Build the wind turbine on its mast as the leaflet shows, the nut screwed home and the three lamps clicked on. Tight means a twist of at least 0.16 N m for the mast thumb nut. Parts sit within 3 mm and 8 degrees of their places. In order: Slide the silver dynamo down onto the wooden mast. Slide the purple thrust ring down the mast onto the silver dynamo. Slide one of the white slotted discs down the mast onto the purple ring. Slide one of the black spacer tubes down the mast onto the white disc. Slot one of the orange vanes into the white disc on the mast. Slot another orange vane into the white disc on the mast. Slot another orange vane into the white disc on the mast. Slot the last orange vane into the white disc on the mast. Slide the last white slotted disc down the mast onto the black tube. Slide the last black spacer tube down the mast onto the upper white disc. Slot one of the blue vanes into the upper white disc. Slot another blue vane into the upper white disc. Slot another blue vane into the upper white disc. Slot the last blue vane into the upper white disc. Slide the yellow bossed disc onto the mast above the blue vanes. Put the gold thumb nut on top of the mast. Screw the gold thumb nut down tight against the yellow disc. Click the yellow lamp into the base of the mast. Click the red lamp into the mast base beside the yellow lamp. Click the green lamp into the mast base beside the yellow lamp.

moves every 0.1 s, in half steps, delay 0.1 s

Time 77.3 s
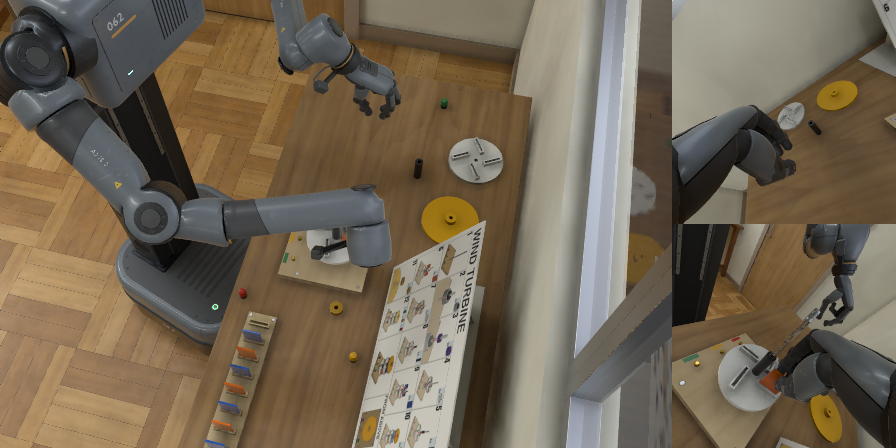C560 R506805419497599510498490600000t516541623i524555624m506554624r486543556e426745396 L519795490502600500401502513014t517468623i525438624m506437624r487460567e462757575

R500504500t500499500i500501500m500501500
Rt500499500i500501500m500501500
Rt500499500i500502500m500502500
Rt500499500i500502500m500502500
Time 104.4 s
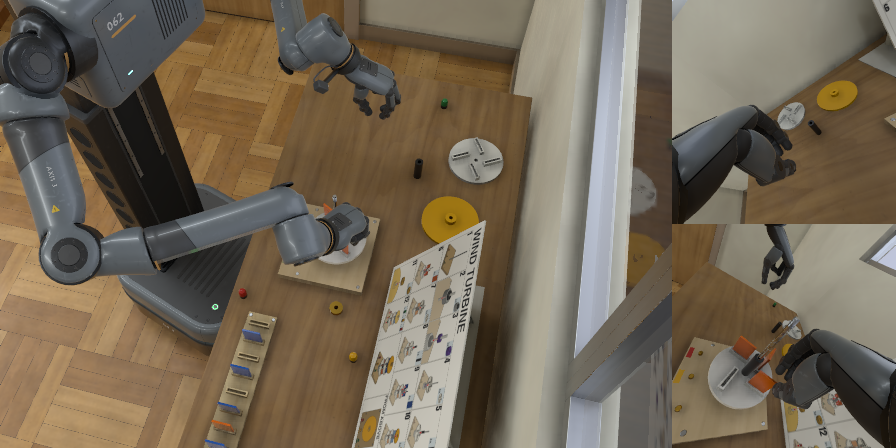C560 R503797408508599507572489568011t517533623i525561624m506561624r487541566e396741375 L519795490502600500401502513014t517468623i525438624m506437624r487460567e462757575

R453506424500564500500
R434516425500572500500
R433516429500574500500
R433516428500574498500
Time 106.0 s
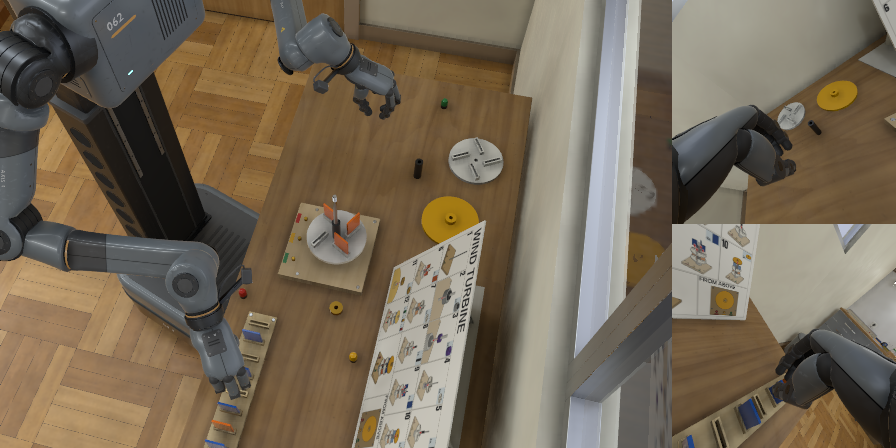C560 R449808342504599489517489402011t517533623i525561624m506561624r487540566e357765401 L519795490502600500401502513014t517468623i525438624m506437624r487460567e462757575

R445516437498564502500e538514507
R458512451498550502500
R473508467500534502500
R487504484500518502500
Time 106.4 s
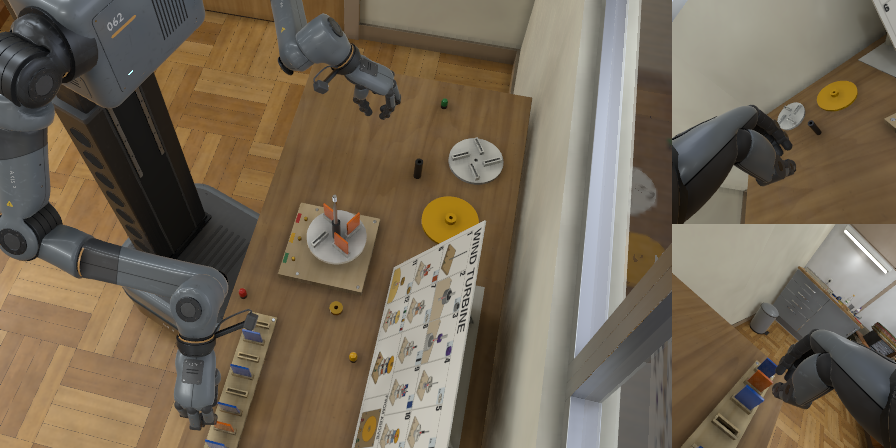C560 R440810331499599489480489403011t517533623i525561624m506561624r487540566e364768402 L519795490502600500401502513014t517468623i525438624m506437624r487460567e462757575

R495502497
hold
hold
R506512497
R511524494
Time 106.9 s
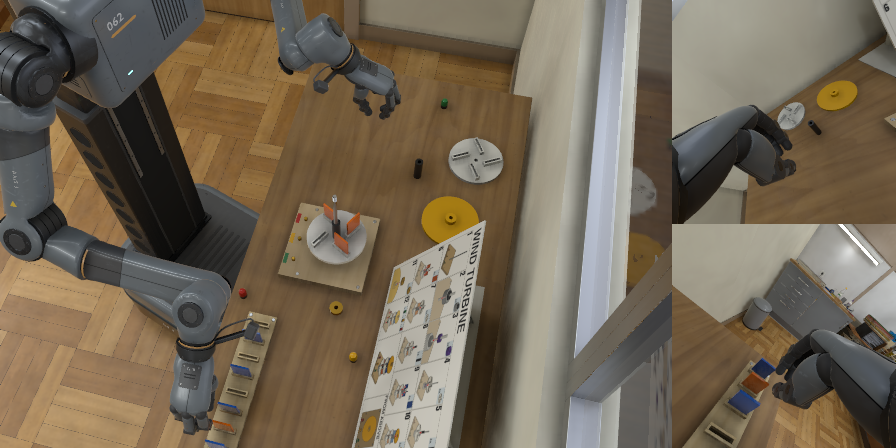C560 R439811331498599489478489403011t517533623i525561624m506561624r487540566e365768402 L519795490502600500401502513014t517468623i525438624m506437624r487460567e462757575

R517532493
R521534494
R516530497
R508524498
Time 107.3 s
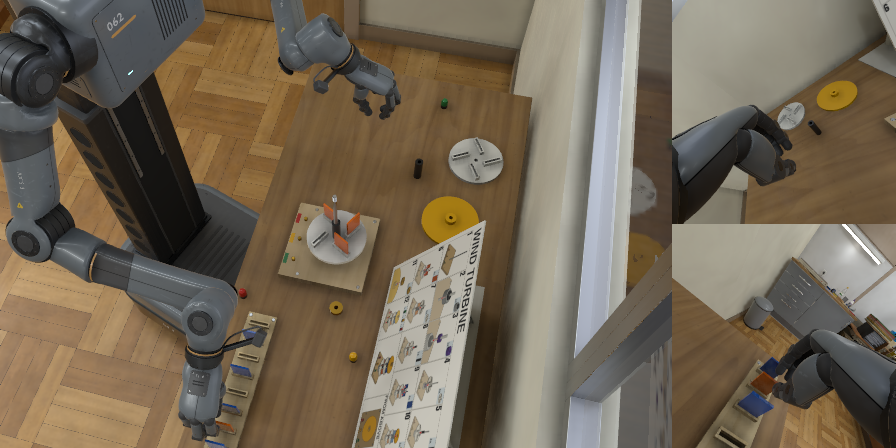C560 R443818329498599489478489403011t517533623i525561624m506561624r487540566e370768402 L519795490502600500401502513014t517468623i525438624m506437624r487460567e462757575

R502514500
hold
hold
Rt500502500i500498500m500498500
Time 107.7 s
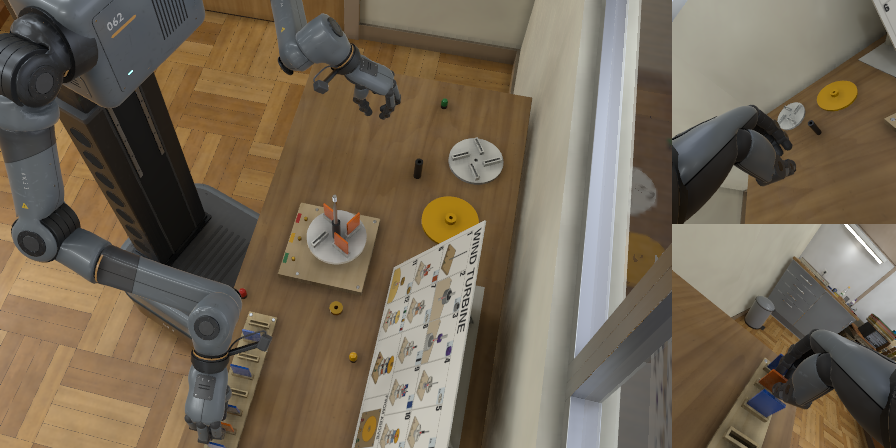C560 R444820329498599489478489403011t517533623i525561624m506561624r487540566e370769402 L519795490502600500401502513014t517468623i525438624m506437624r487460567e462757575

Rt500504500i500496500m500496500
Rt500504500i500495500m500496500
Rt500504500i500495500m500495500
Rt500504500i500495500m500495500
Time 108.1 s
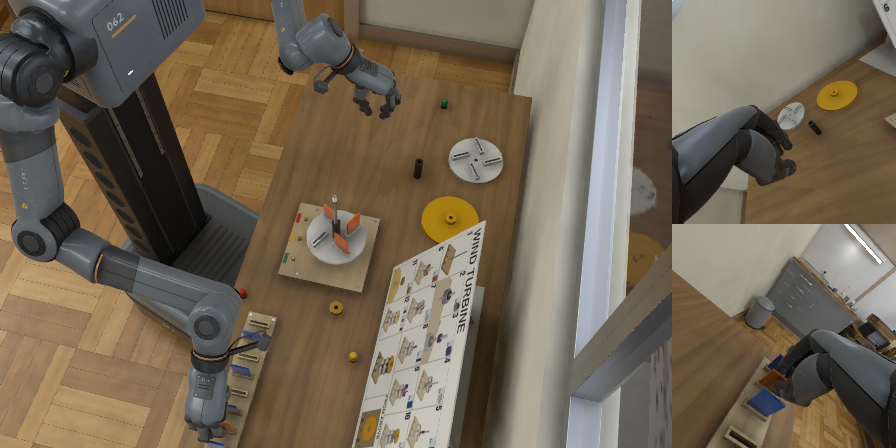C560 R444820329498599489478489403004t517537623i524557625m506557624r487540566e370769402 L519795490502600500401502513014t517468623i525438624m506437624r487460567e462757575

Rt500502500i500495500m500495500
Rt501506498i500497499m500498499
Rt502520492i499492496m500493495r500500498
Rt504531485i499486493m500488492r500500497
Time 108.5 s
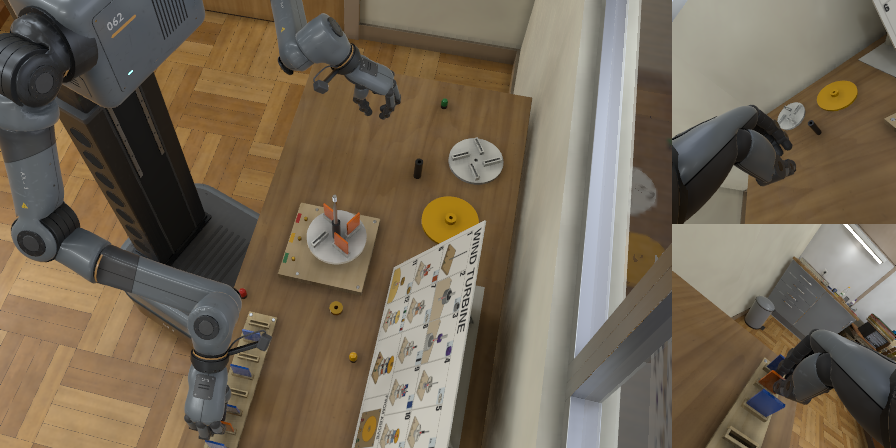C560 R443820329498599489478489403000t517537624i524554625m506554625r487540566e370769402 L519795490502600500401502513014t517468623i525438624m506437624r487460567e462757575

Rt505532483i499484492m500486491r500500497
Rt505531484i499483492m500485492r500500497
Rr500500497
Rr500500497
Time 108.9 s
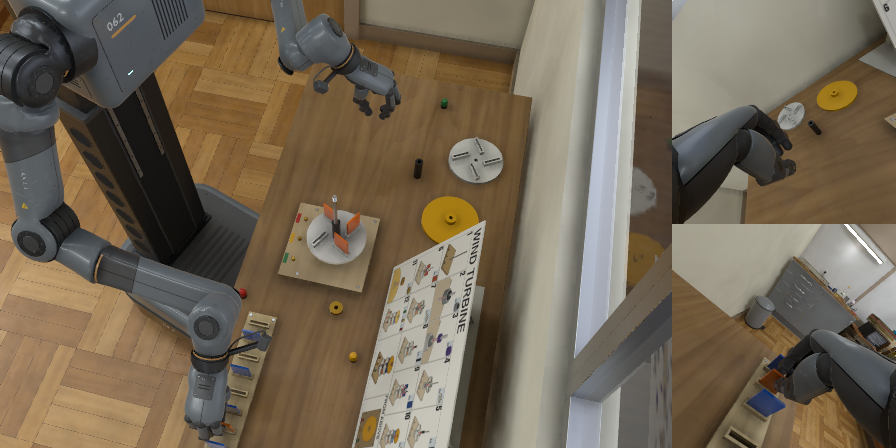C560 R443820329498599489478489403000t517540623i524555624m506554624r487541562e370769402 L519795490502600500401502513014t517468623i525438624m506437624r487460567e462757575

Rr500500497
hold
R500496500r500501498
R502484500
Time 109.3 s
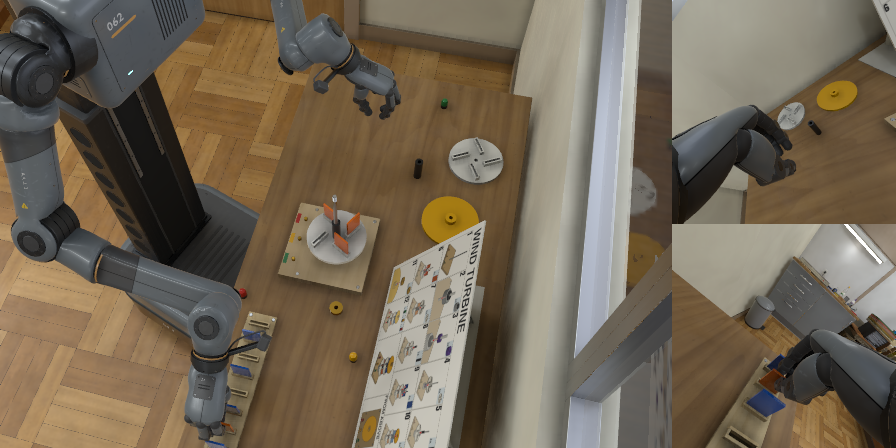C560 R444820329498599489478489403000t517540623i524554624m506554624r487541559e370769402 L519795490502600500401502513014t517468623i525438624m506437624r487460567e462757575

R502468502
R505452507500498500500m500485491r500501499
R507438515500494500500e488494492
R512424528500490500500e486494491
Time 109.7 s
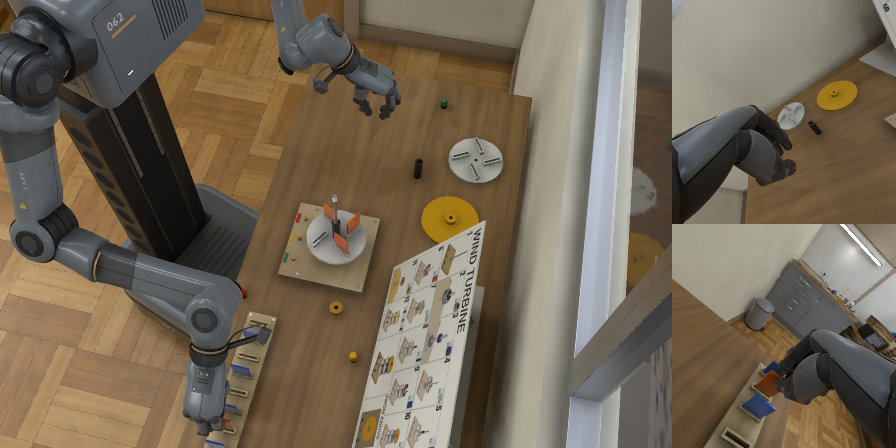C560 R445811331498599489480489403000t516540623i524555624m506554624r487542557e369768401 L519795490502600500401502513014t517468623i525438624m506437624r487460567e462757575

R517418544500484500500
R527432564500478500500
R536452583500470502500
R543476597500466502500e490504512
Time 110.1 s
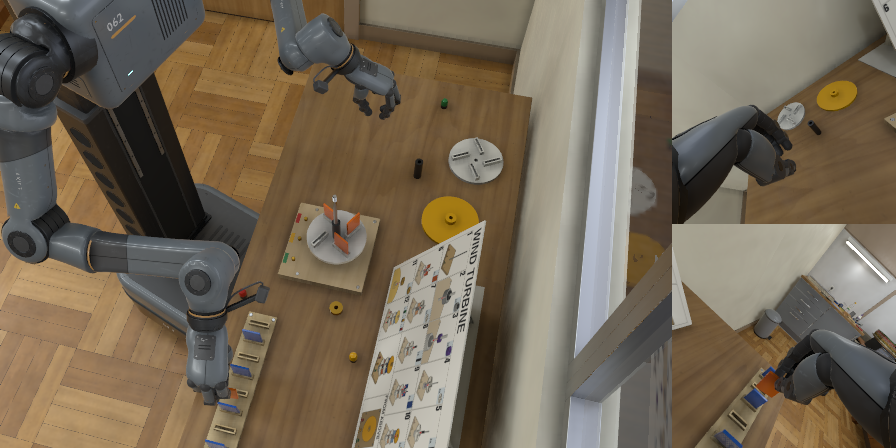C560 R450796344500599488496488401000t516540623i524555624m506554624r487542557e366768402 L519795490502600500401502513014t517468623i525438624m506437624r487460567e462757575

R545490603500464500500e490504512
R547496603500464500500e494506513
R549498605502464500500e504506511
R551498604502464500500e508506511
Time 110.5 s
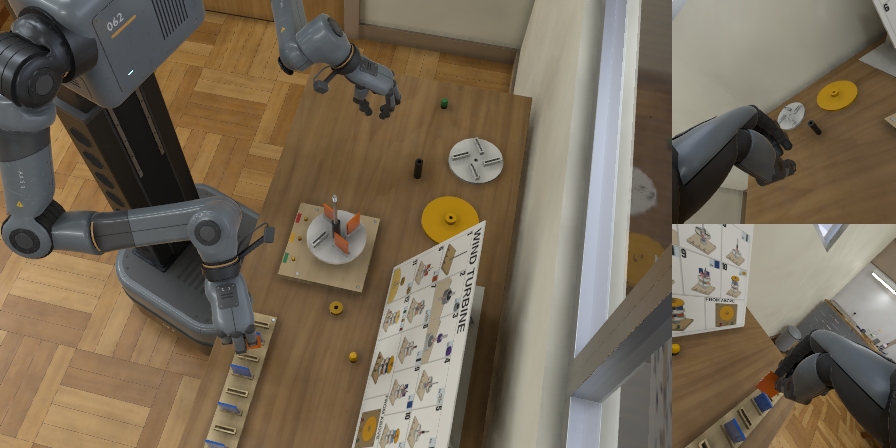C560 R461794366503599488522488403000t516540623i524555624m506554624r487542557e365769404 L519795490502600500401502513014t517468623i525438624m506437624r487460567e462757575

R549500605502464500500e512508510
R549500603502464500500e516508507
R549500603500464500500e522506506
R549500603500464500500e526506507
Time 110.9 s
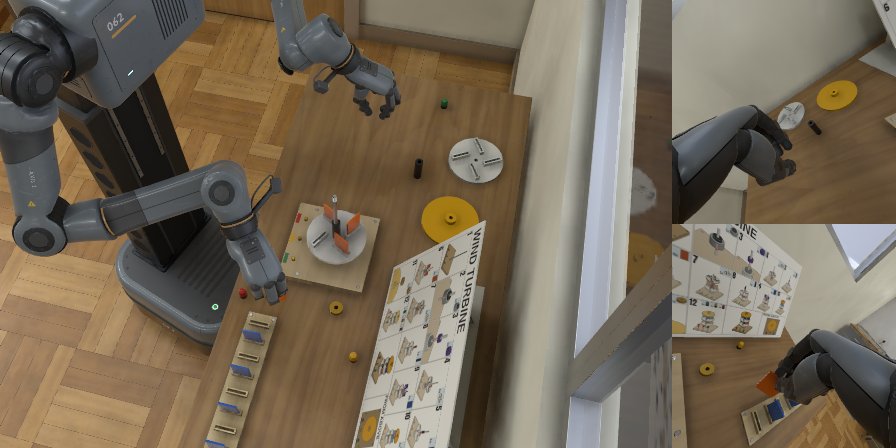C560 R472794389506599489547488413000t516540623i524555624m506554624r487542557e369771406 L519795490502600500401502513014t517468623i525438624m506437624r487460567e462757575

R547500607502464500500e530508508
R547496605502464500500e534508508
R546496599502464500500e536506509
R543508583502474500500e537504511
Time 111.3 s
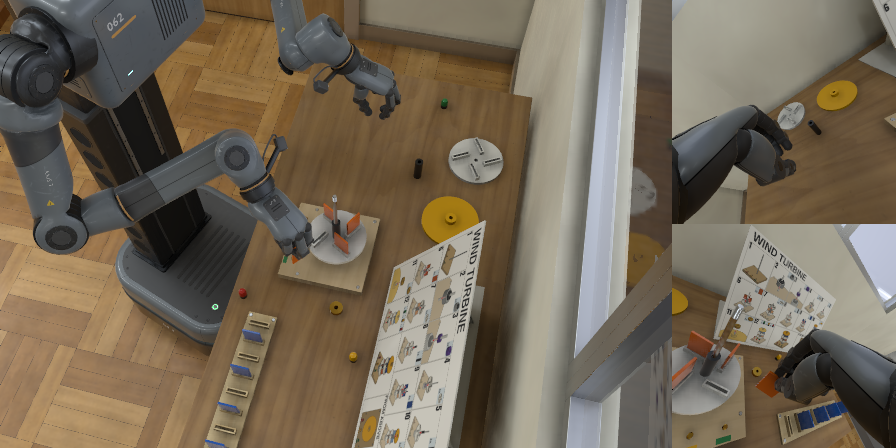C560 R482794411508599492569488428000t516540623i524555624m506554624r487542557e377772408 L519795490502600500401502513014t517468623i525438624m506437624r487460567e462757575

R539522564502484500500
R526530538
R513532516
R503522506
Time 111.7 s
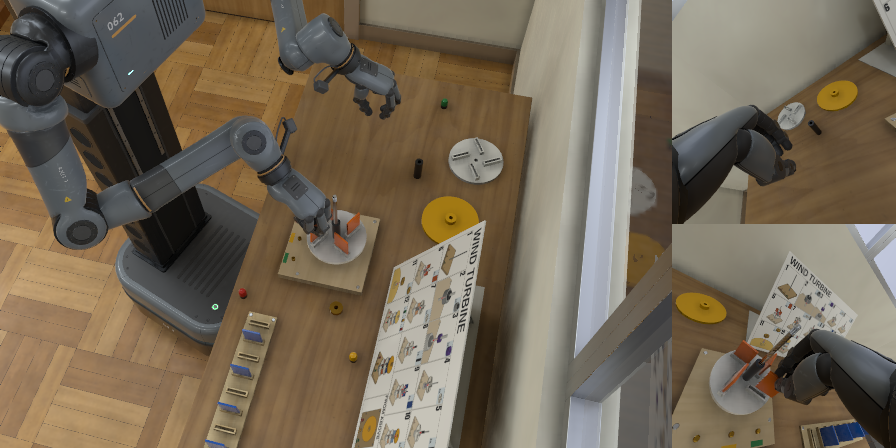C560 R488800421509599493574489433000t516540623i524555624m506554624r487542557e382773411 L519795490502600500401502513014t517468623i525438624m506437624r487460567e462757575

hold
R500500498500498500500
hold
R500500500
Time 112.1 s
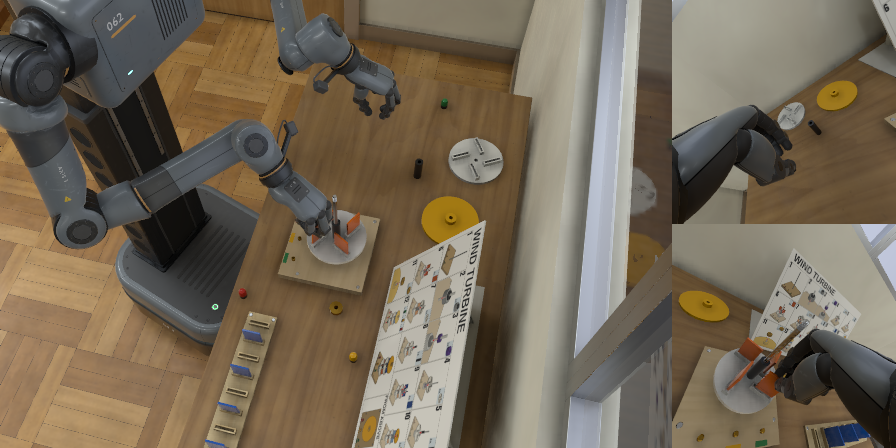C560 R488801421509599493574489434000t516540623i524555624m506554624r487542557e382773410 L519795490502600500401502513014t517468623i525438624m506437624r487460567e462757575

R498498500502500498500
R498494500507498495500
R498492498511496492500
R498498498t506530485i499482492r500501499
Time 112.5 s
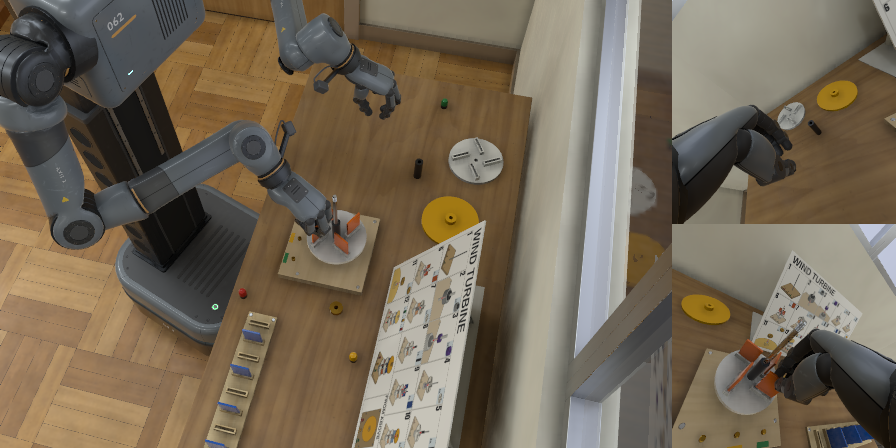C560 R488800421512599497575489435000t516540623i524555624m506554624r487542557e379773410 L519795490502600500401502513014t517468623i525438624m506437624r487460567e462757575

R498508498
R500508498502500500500
R500504498
hold
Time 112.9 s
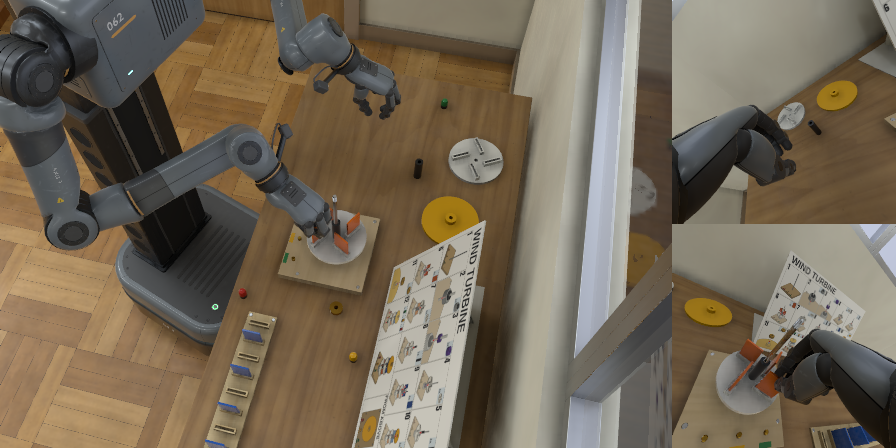C560 R488801420513599499575489435000t517540623i524555625m506554624r486543556e378773410 L519795490502600500401502513014t517468623i525438624m506437624r487460567e462757575

R502500502
R502500502
R498500502
R496502501
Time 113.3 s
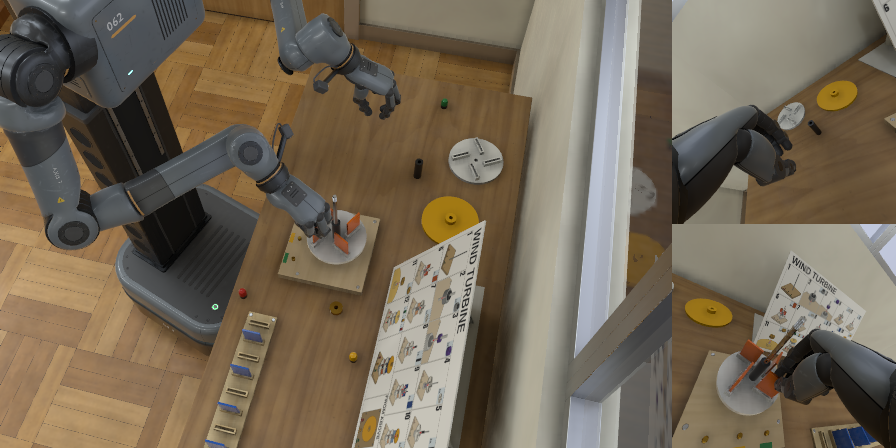C560 R488801421513599499575489435000t517540623i524555625m506554624r486543556e378773410 L519795490502600500401502513014t517468623i525438624m506437624r487460567e462757575

hold
R500504500
R502506500
hold
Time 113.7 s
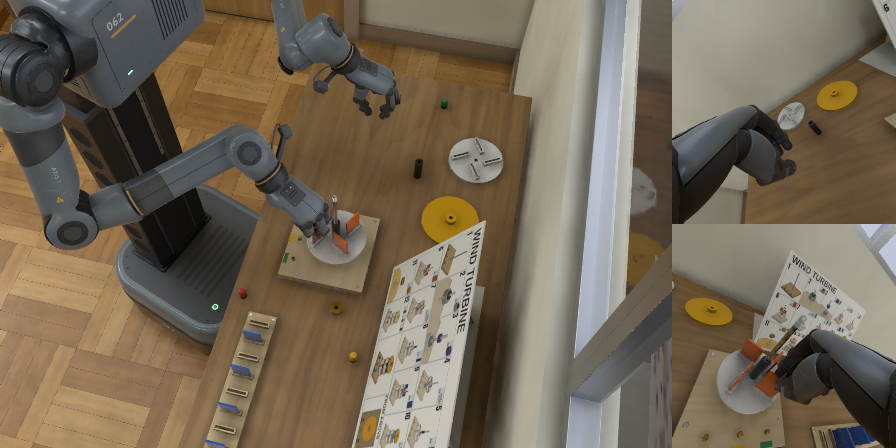C560 R488801421513599499575489435000t517540623i524555625m506554624r486543556e378773410 L519795490502600500401502513014t517468623i525438624m506437624r487460567e462757575

hold
hold
R500494500
R500486500
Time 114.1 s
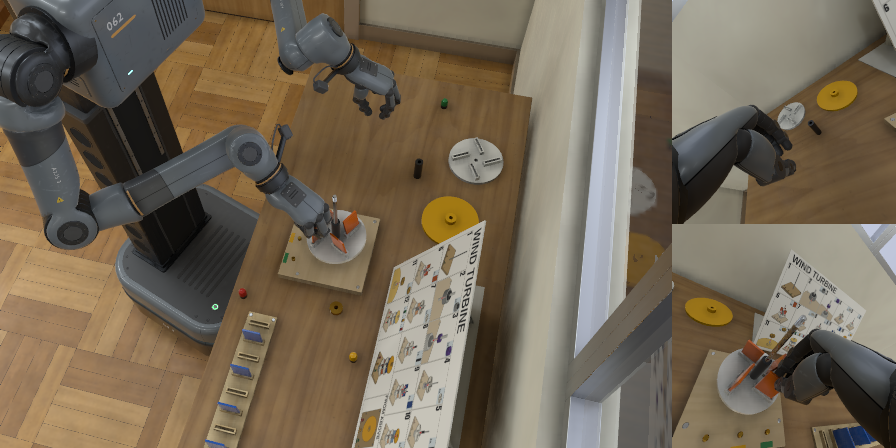C560 R488801421513599499575490435000t517542622i524553624m506552623r486543556e378773410 L519795490502600500401502513014t517468623i525438624m506437624r487460567e462757575

R500480500t504529485
R500482500
R500488500
hold
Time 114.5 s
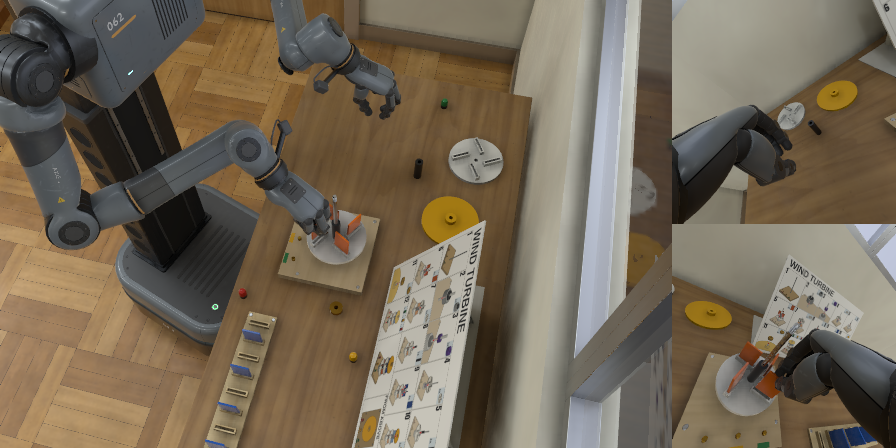C560 R488798421513599499575489435000t517541622i524554625m506553624r486543556e379773410 L519795490502600500401502513014t517468623i525438624m506437624r487460567e462757575

hold
hold
R498508502498502498500
R498516502495504495500
R498518502
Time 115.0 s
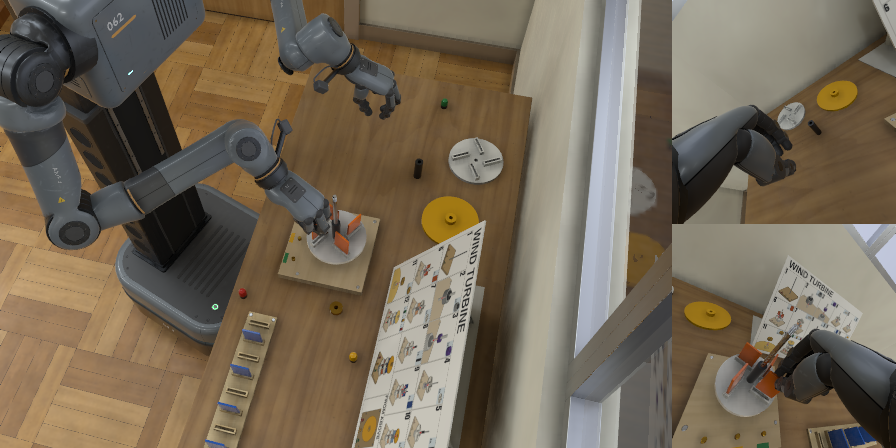C560 R488799421514599498574488434000t517541623i524555625m506554624r486543556e378773411 L519795490502600500401502513014t517468623i525438624m506437624r487460567e462757575

R498514500
R500508500
hold
R500500502
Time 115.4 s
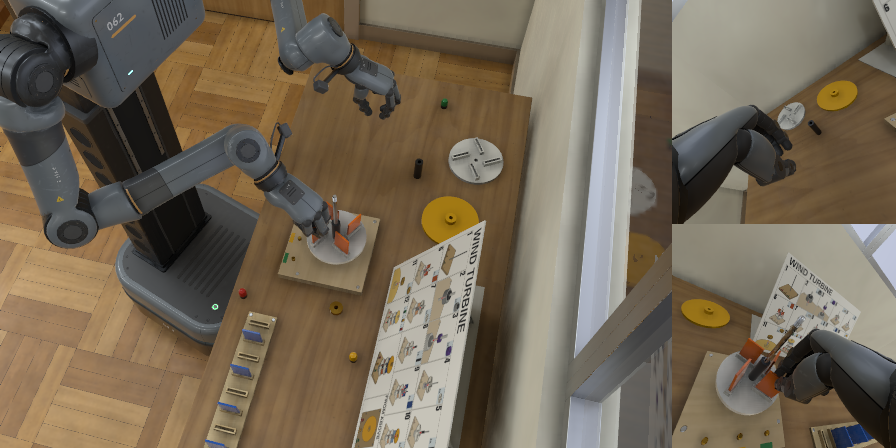C560 R488801421515599496574486434000t517541623i524555625m506554624r486543556e377773411 L519795490502600500401502513014t517468623i525438624m506437624r487460567e462757575

R496500503
R496500499
R497502496
R499502496
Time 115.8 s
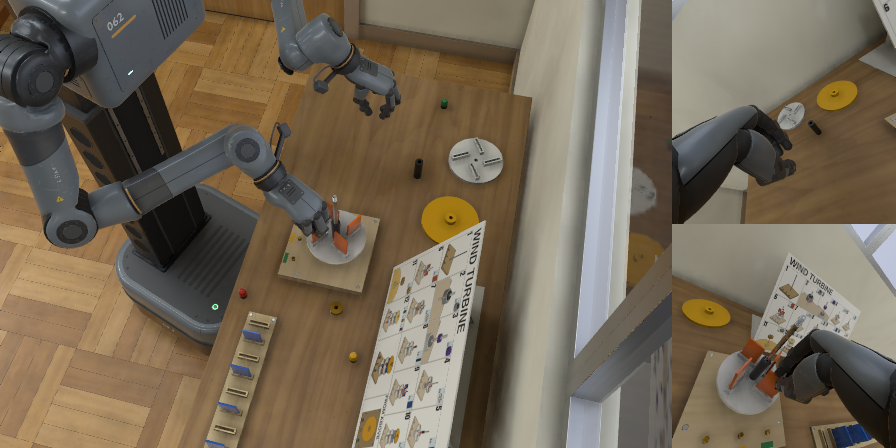C560 R487801421515599497574486434000t517541623i524555625m506554624r486543556e377773411 L519795490502600500401502513014t517468623i525438624m506437624r487460567e462757575

R502502498
R502502500
R500504502
hold
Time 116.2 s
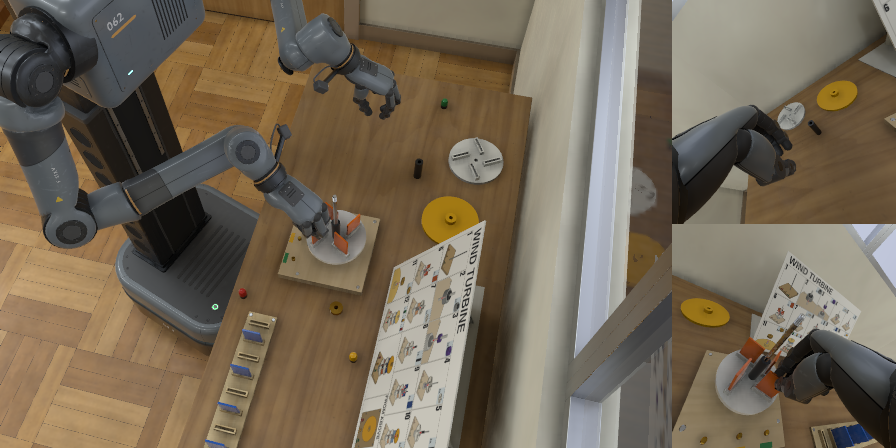C560 R488802421515599497574486434000t516543622i524554624m506553623r486543556e377773411 L519795490502600500401502513014t517468623i525438624m506437624r487460567e462757575

hold
hold
R500502500e501498494
R500506500500498500500
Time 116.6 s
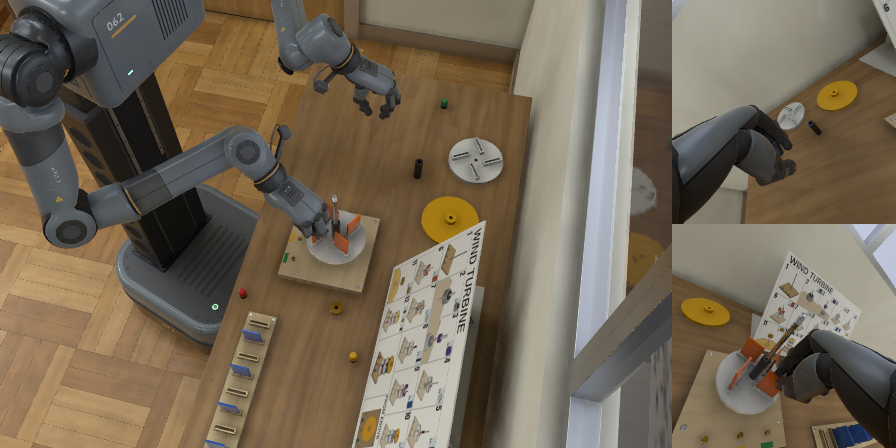C560 R487802421515599497574486434000t516542622i524555625m506554624r486543556e377773411 L519795490502600500401502513014t517468623i525438624m506437624r487460567e462757575

R501504496500486500500
R502500489500472500500
R505498485500460500500
R507498482502452500500
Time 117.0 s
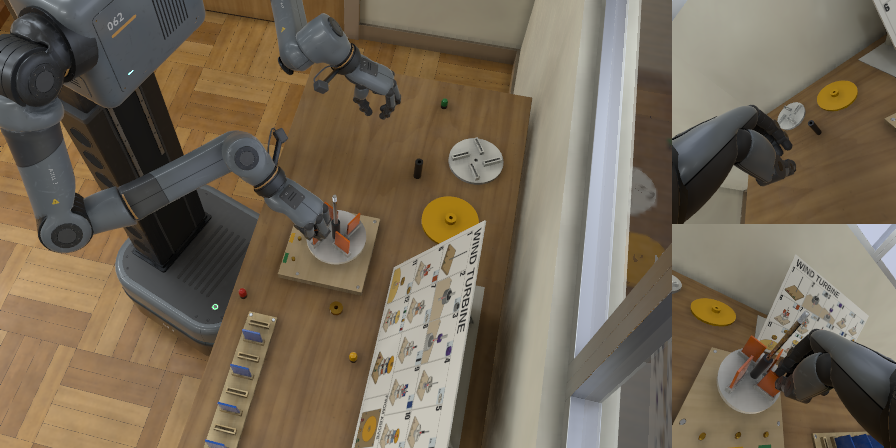C560 R488803420515599498582486445000t517542622i524556625m506554624r486543556e374770404 L519795490502600500401502513014t517468623i525438624m506437624r487460567e462757575

R511498482502446500500e490456427
R513500483500442500500e498446419
R515500485500440500500
R517500484502440500500
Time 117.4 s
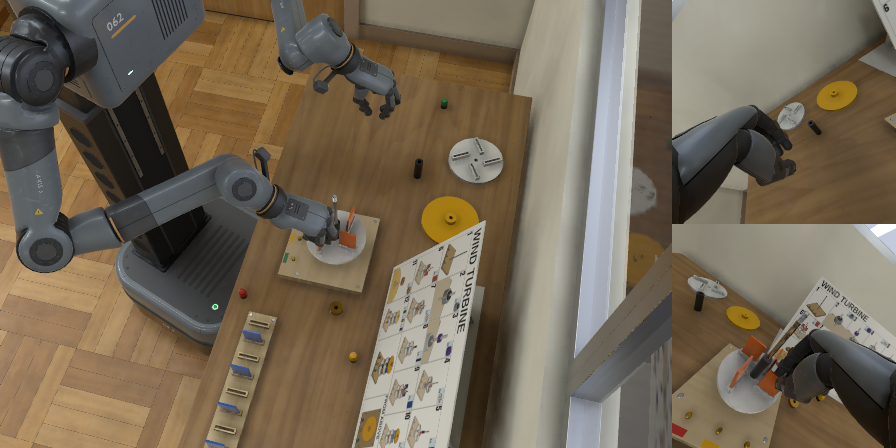C560 R490803416514599505597487482000t517542623i524556625m506555624r486543556e374760388 L519795490502600500401502513014t517468623i525438624m506437624r487460567e462757575

R518498486502442500500
R517498491502448500500
R515498493500456500500
R511498494500464500500t504523489i499485493m500487493
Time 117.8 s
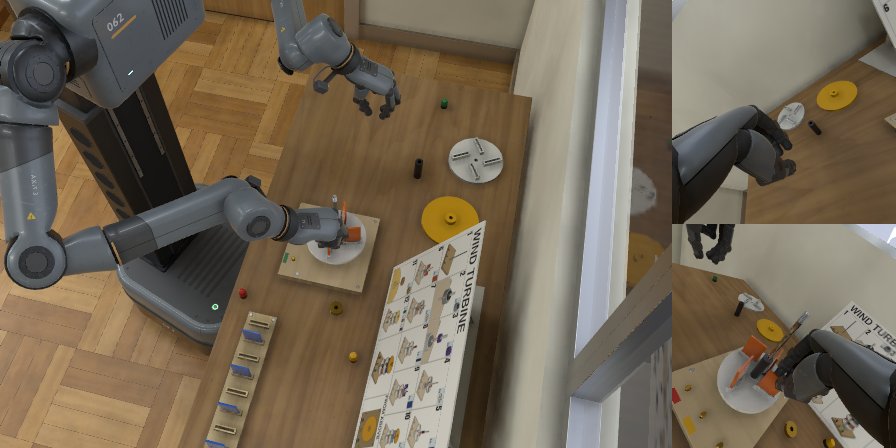C560 R494803414512599510597486522000t517542623i524556625m506555624r486543556e381745376 L519795490502600500401502513014t517468623i525438624m506437624r487460567e462757575

R506500497502480500500t501508497i500495498m500495498
Rt500499500i500501500m500501500
R500500500i500501500
Rt500499500i500502500m500502500
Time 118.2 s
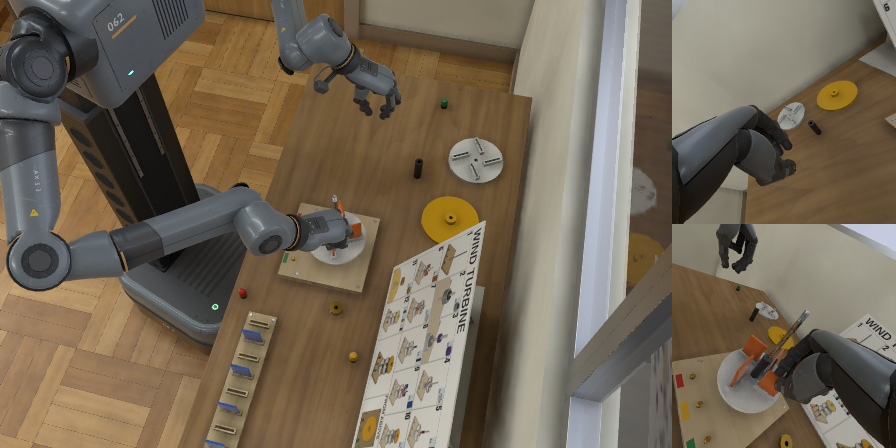C560 R495803414510599512593486534001t517539623i524558625m506556625r486543556e384741373 L519795490502600500401502513014t517468623i525438624m506437624r487460567e462757575

Rt500498500i500502500m500502500
Rt500495500i500505500m500505500r500499502
Rt500495500i500503499r500498505
Rm500502500r500497506
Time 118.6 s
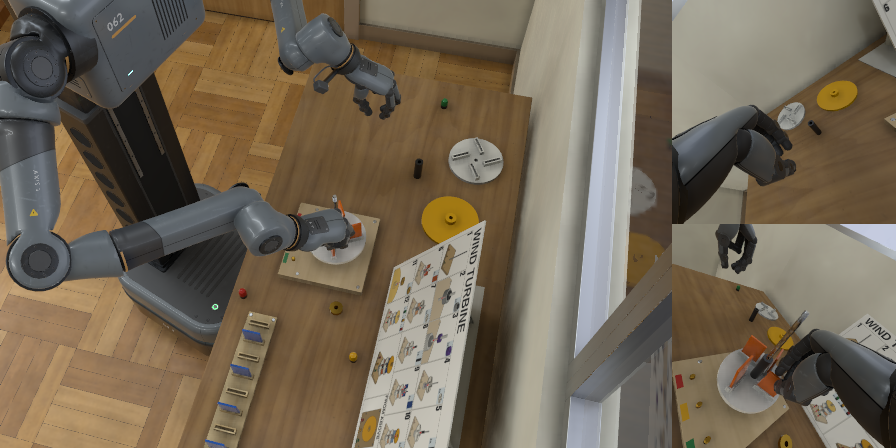C560 R495803414510599512593486534008t517536623i525561625m506560625r486543557e384741373 L519795490502600500401502513014t517468623i525438624m506437624r487460567e462757575

Rr500498506
R502490500t500499501i500499500r500499505 L509504502
R504472497r500500504 L525510503500496500500
R506458478498502502500 L546518505500492500500e517500491
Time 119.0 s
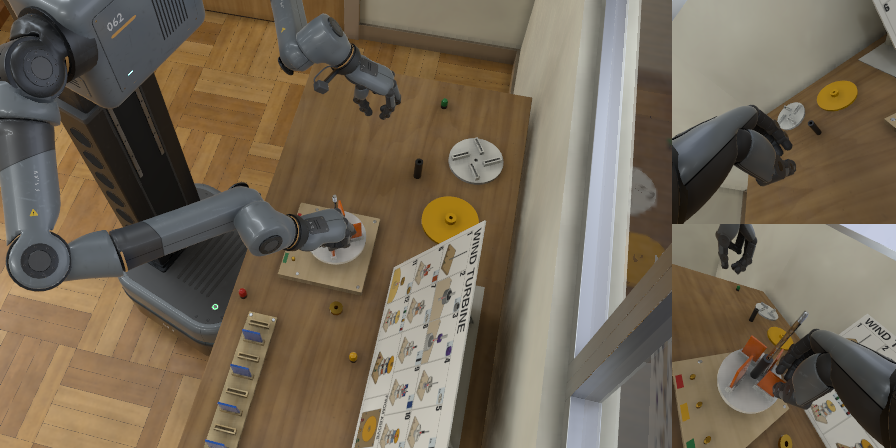C560 R495801414510599512593486534011t517533623i525561624m506561625r487540565e384740373 L520796490502600501401502512014t517468623i525438624m506437624r487460567e463758575

R508456449498506502500 L567526507498488500500e524500485
R494468426498516502500 L584534512498486498500
R464490411497532505500 L594538514500484498500
R439504406495544505500 L601540515500484498500
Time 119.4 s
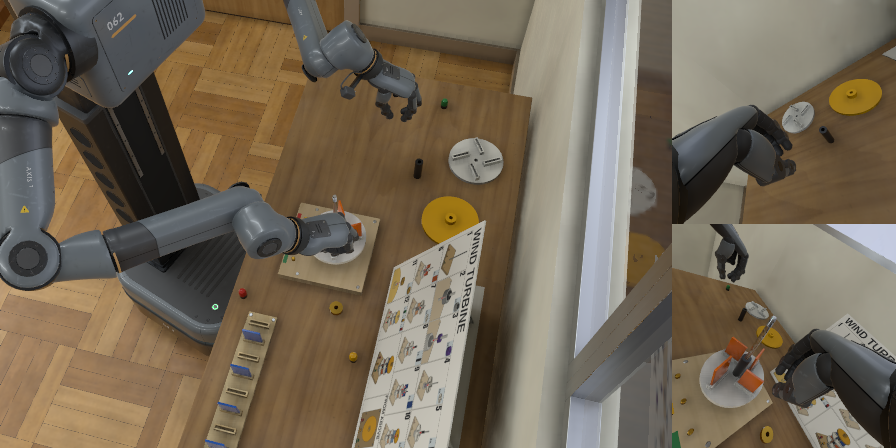C560 R495794402510599510596488525011t517533624i525561624m506561625r487540566e378734370 L535802492502600500400502503014t517468623i525438624m506437624r487460567e468759570

R430506404495548505500 L603538515500484498500
R430506404495550507500 L607538516500482498500
R433506405496550509500 L607540518500482498500
R437508408496546509500e448480504 L601538517498484498500e542498453
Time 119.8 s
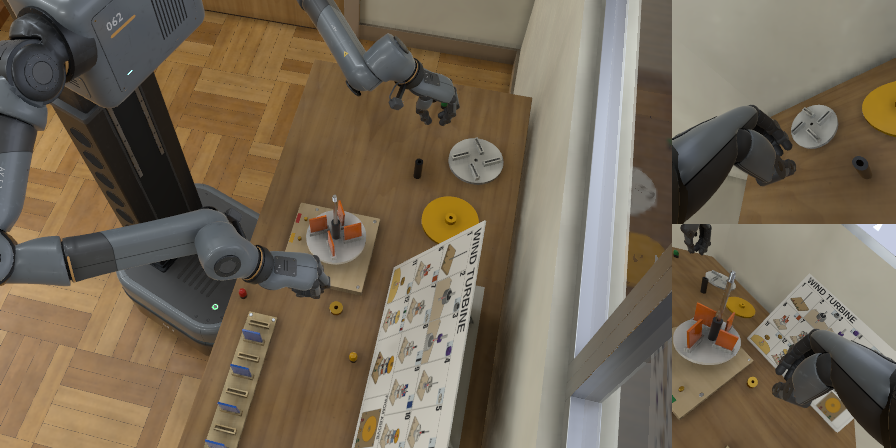C560 R480795381507600504599493490011t517533624i525561624m506561625r487540566e362732371 L557810495502600500400502490014t517468623i525438624m506437624r487460567e477760559

R443506417497540507500 L589532515499486496500e541494457
R455504435497532505500 L569526511499488496500
R466502454497524505500 L549522509500492498500
R480502471499516504500 L528514507500496498500
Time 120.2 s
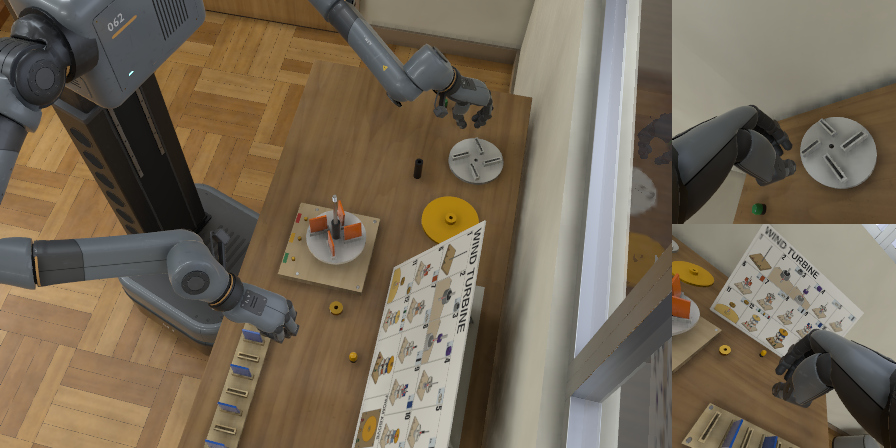C560 R468796365503600500593497463011t517533624i525561624m506561625r487540566e355729372 L575817497503600500402503480014t517468623i525438624m506437624r487460567e484759551

L513506504
hold
hold
L498500500
